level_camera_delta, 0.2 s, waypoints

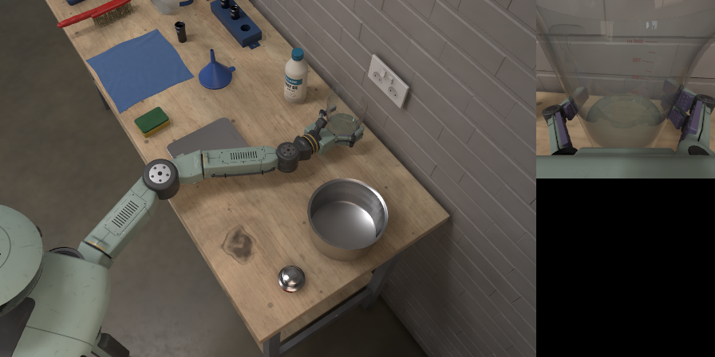R 239 1242 962, 77 9 63, 63 0 -78, 111. Camera 2198, 0 86 52, 100 1 0

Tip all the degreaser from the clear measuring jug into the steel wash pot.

R500500500500500500486
